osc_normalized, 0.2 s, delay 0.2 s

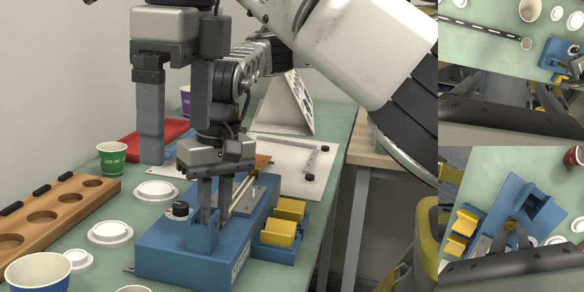R 340 149 906, 0 0 -100, 71 71 0, 21. L 302 394 1112, 0 0 -100, 0 -100 0, 110. Base. Camera 122 837 1261, 28 -90 -32, -95 -31 4

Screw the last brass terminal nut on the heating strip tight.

[-0.007, -0.006, 0.000, 0.003, 0.013, -0.354, 0.68, 0.000, 0.000, 0.000, 0.000, 0.000, 0.000, -1.00, 0.000, 0.000, 0.000]
